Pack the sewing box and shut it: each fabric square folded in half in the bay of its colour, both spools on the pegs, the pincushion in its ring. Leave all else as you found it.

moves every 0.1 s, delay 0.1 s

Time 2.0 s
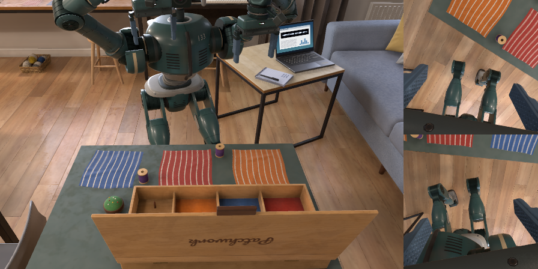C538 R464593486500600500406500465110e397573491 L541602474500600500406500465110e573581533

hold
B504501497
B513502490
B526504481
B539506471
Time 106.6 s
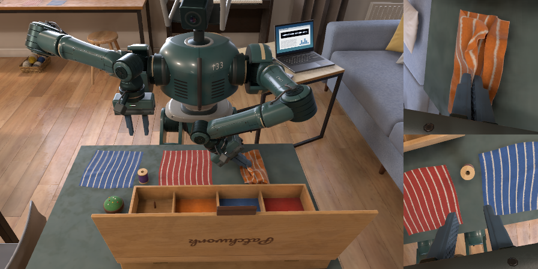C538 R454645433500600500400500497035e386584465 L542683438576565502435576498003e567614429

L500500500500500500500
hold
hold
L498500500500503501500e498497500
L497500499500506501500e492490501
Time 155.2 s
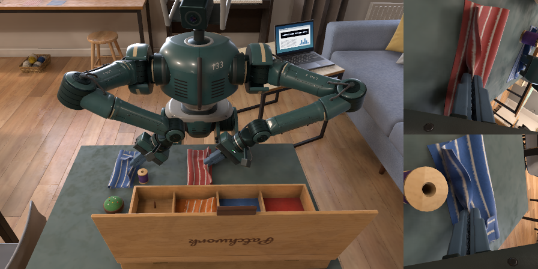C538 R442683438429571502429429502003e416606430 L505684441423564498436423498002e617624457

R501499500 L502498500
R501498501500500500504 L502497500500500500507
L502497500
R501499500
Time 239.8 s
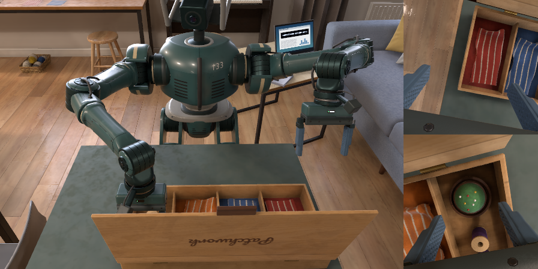C538 R468665364500599488400500497072e419608428 L577630395501593464400500497105e620596473

R489485524 L473481485490500500500e488486491
R486486526501500500504 L472481484489500500504
R482487529 L470481484489500500500
R479487531 L468481484489500500500
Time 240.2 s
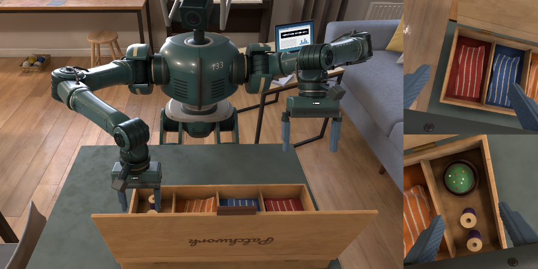C538 R463658374500599486400500497076e409604434 L566622388502587450400500497108e615590470

R475489533 L467480484489500500500
R473491533500500500504 L466479483488500500500
R472493533e468497527 L466479483488500500500e478484489
R473494532 L466480484489501500500
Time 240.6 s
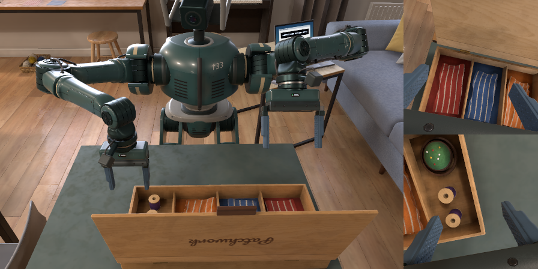C538 R453653387500599486400500497080e395602443 L552614381502578437400500496109e607585464

R475496530 L468481484490501500500
R477497528 L470484484490500500500
R478498527 L471487484491500500500
R479498526 L473488485491500500500
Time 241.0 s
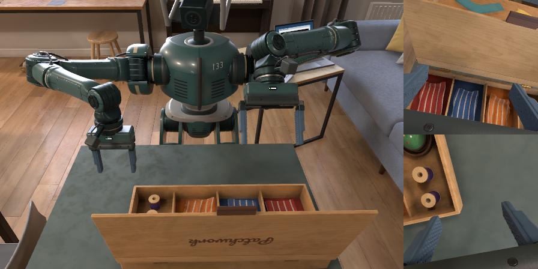C538 R443651400500599486400500497080e383603454 L539606374502567426400500497109e598579459

R480499525 L476490484492500500500
R481499523 L478493484493500500500
R483499521 L480494484494500500500
R484499519 L482495484495500499500
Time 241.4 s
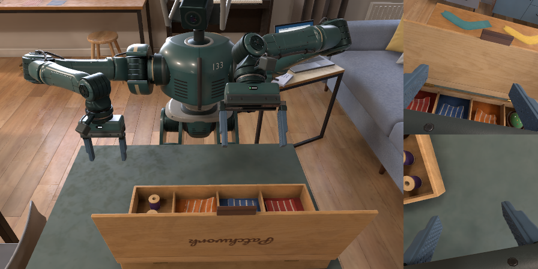C538 R434650411500599485400500497080e375607464 L528602368502559419400500497109e589577454

R485500518 L484496484495500500500
R486500517 L485497484495500500500
R487499515 L487497484496501500500
R488499513 L488498485497500500500e485499494
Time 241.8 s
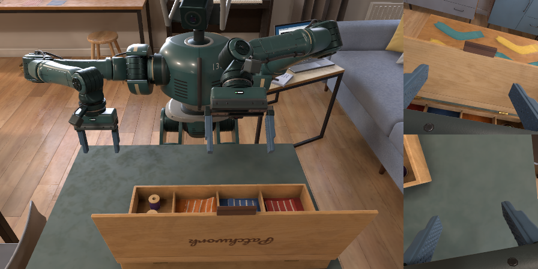C538 R427650418500599486400500497080e370611473 L521600361503553415400500497109e581577450

R492500508 L493499491498500500500
L497499497
hold
hold
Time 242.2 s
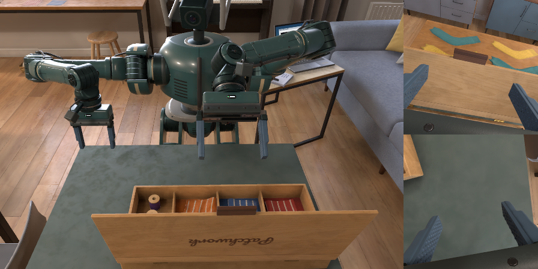C538 R424650422500599486400500497080e368613477 L518599357503550414400500497109e577577448

L500502496
L500503491500500500497
L500505487500500500507
L500506485500500500506
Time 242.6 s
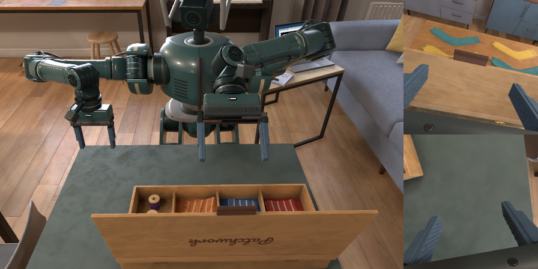C538 R424650422500599486400500497080e368613477 L518600355503550414400500497106e577578447

L501507484
L501508482500500500505
L501510481
L501510480499500500496
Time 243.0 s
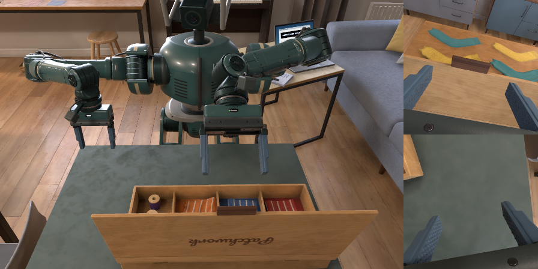C538 R424650422500599486400500497080e368613477 L518603348503550414400500497098e574581444

L501510481
L500510483500500500497
L500510485
L500509487500500500497
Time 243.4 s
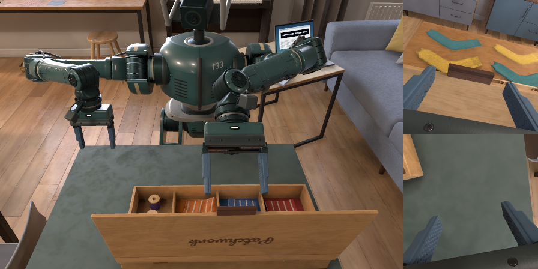C538 R424650422500599486400500497080e368613477 L519607340503550413400500497091e570585440

L500509488
L501507490
L501504494
hold
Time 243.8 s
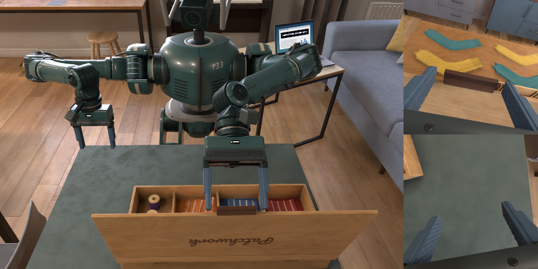C538 R424650422500599486400500497080e368613477 L519611335503550414400500497088e568588438

hold
hold
L500500500500500500460
L500500500500500500460
L500500500500500500460
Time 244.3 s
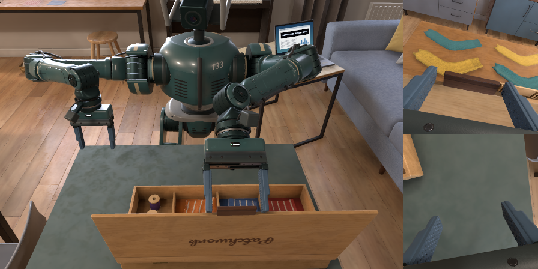C538 R424650422500599486400500497080e368613477 L519611334503550414400500497084e568588437

L500500500500500500460
L501500500500500500490
L501500500500500500490
L501500500500500500490
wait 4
L501499506
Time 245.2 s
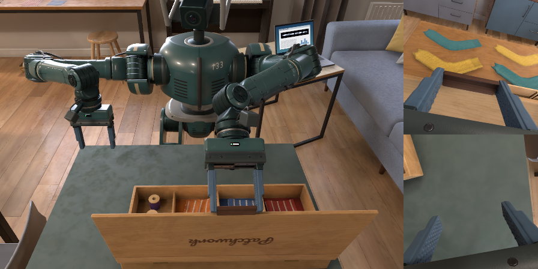C538 R424650422500599486400500497080e368613477 L519611334503550414400500497070e568588437

L500498511
L500498515
L500498516
L500499517
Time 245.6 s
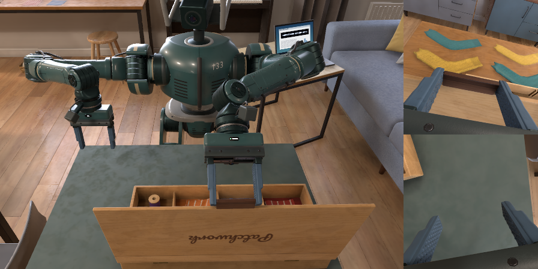C538 R424650422500599486400500497080e368613477 L518610338503549413400500497070e570587439

L500499519
L500500521
L500500522
L500502523
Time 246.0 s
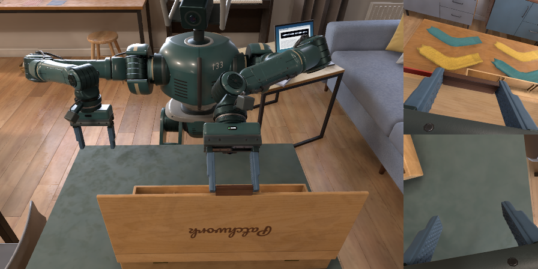C538 R424650422500599486400500497080e368613477 L518610346503549413400500497070e574584442

L500503525
L500504526
L500505527e510492510
L500507526e509492510
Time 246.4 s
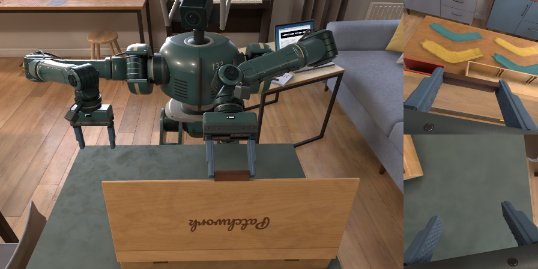C538 R424650422500599486400500497080e368613477 L518611357503549413400500497070e579581445

L500508526
L500509525
L500509524
L500510522
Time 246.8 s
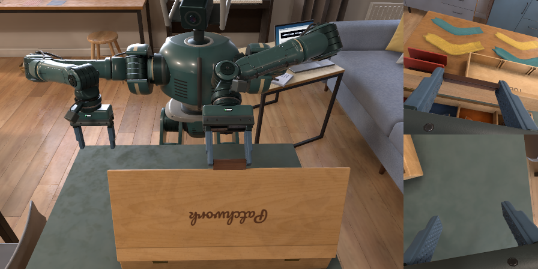C538 R424650422500599486400500497080e368613477 L517614367503549413400500497070e582578449

L500510520
L501510518
L501510516
L501510514
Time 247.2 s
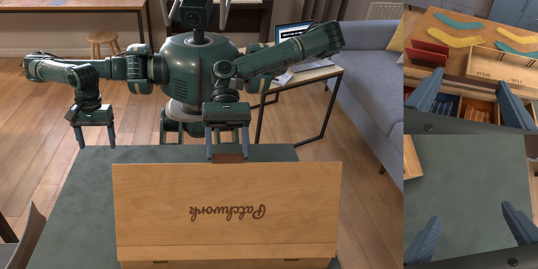C538 R424650422500599486400500497080e368613477 L517617376503549413400500497070e584578451

L501509513
L501509511
L501508510
hold
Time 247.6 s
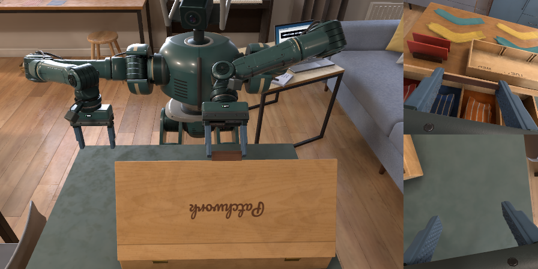C538 R424650422500599486400500497080e368613477 L517621381503549413400500497070e585577451

L502502501
hold
hold
L501508507
L500515515
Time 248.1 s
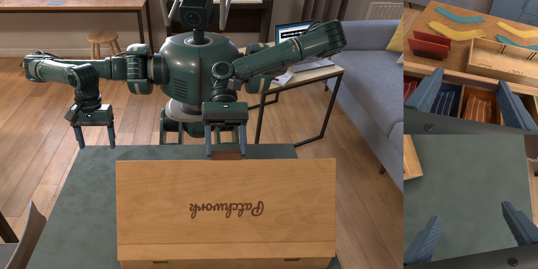C538 R424650422500599486400500497080e368613477 L517622383503549413400500497070e586577452

L500519518
L501520517e499501500
L501522517
L501522516
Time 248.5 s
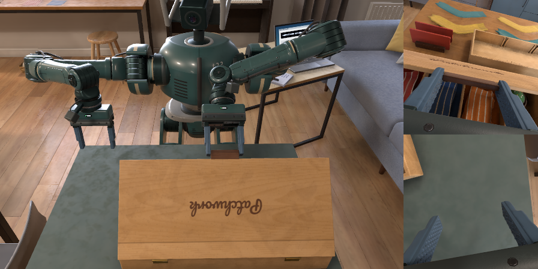C538 R424650422500599486400500497080e368613477 L517629391503549413400500497070e585578451

L501522514
L501522513
L501523513
L501524512
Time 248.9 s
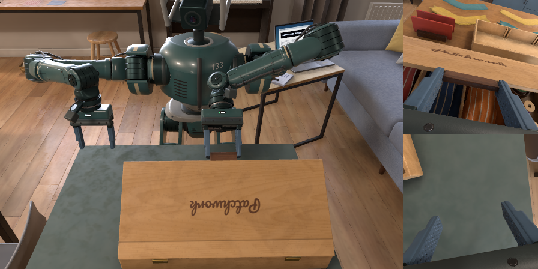C538 R424650422500599486400500497080e368613477 L516637398503549413400500497070e584579450

L501525511
L501525511
L501525510
L501526509
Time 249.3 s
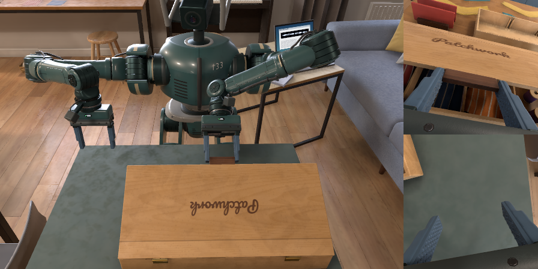C538 R424650422500599486400500497080e368613477 L516647403503550413400500497070e580582446

L501527508
L501526507
L501526505e489512489
L501527504
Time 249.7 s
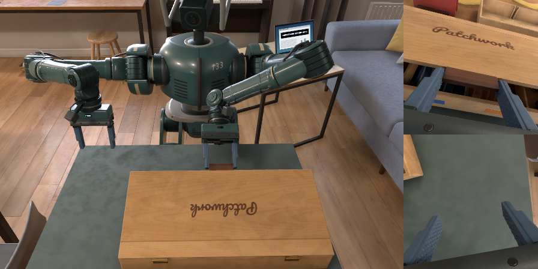C538 R424650422500599486400500497080e368613477 L516657407503550413400500497070e576587440

L501527503
L501527503
L501521501
L501516501
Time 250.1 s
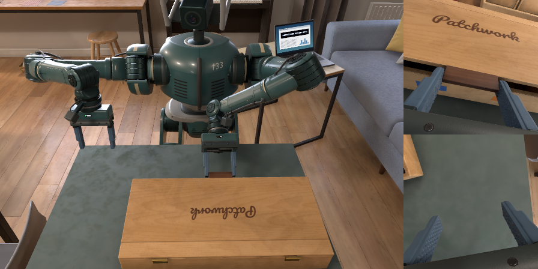C538 R424650422500599486400500497080e368613477 L516668409503549413400500497070e570593436

L501511500
L501510500
L501509499
L501508499
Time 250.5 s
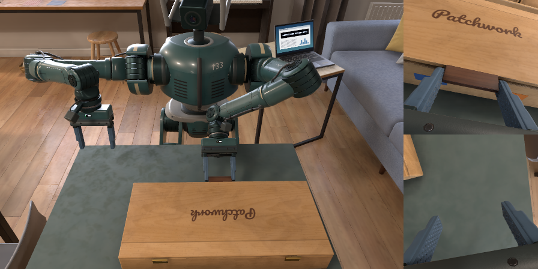C538 R424650422500599486400500497080e368613477 L516672409503549413400500497070e568597433

hold
hold
L501503499501500500520
hold
R500500500 L501503499
